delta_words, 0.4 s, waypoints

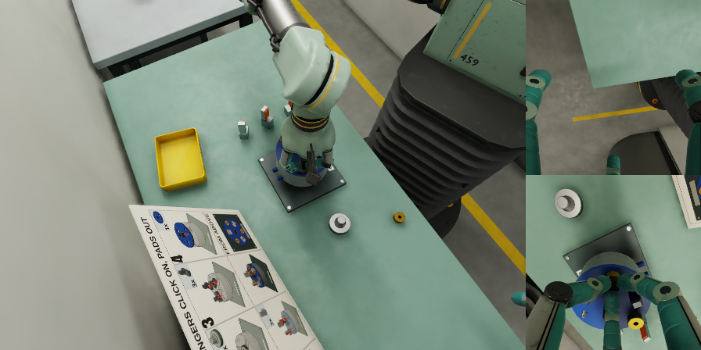R 49 552 292, 0 100 0, -88 0 48, 10, tips 0 -12 145, 12 7 146, -12 5 146. L 386 472 -28, 0 100 0, -73 0 69, 142, tips 0 82 147, 71 -41 147, -71 -41 147. Base. Camera 689, -6 90 43, 100 6 0

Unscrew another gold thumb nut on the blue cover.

R down 4 away 1 ccw 63 close 10t500507496i489494494m513494493 L near 1 tipaway 0 B500500500
